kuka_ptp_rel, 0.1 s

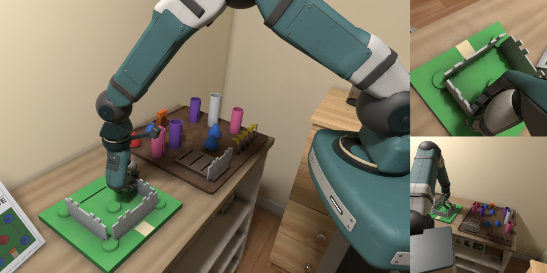R joints 11 53 92 35 -78, 556 -123 56, -22 -56 -80, 31 74 -60, 4, tips 16 34 124, 21 54 125, 4 52 125. Torso joints 741. Base. Camera 402 453 557, -4 -86 -51, -100 -1 9

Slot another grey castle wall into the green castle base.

PTP_REL {A1 0.16, A2 -0.12, A3 0.20, A4 -0.08, A5 -0.16}
GRIP(0.0)
SET_thumb({thumb_x 0.1, thumb_y -1.5, thumb_z 0.6})
